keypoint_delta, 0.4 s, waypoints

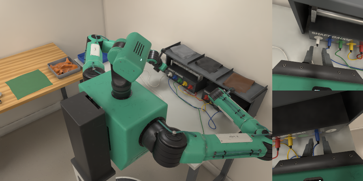R 521 989 1012, 46 81 36, 62 0 -79, 26. L 202 960 1363, 47 80 37, 64 -1 -77, 26. Base. Camera 1891, 0 64 77, 100 0 0

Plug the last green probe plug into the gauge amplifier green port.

R478468479498500500499500500 L500500497500499500501499501 B500500500
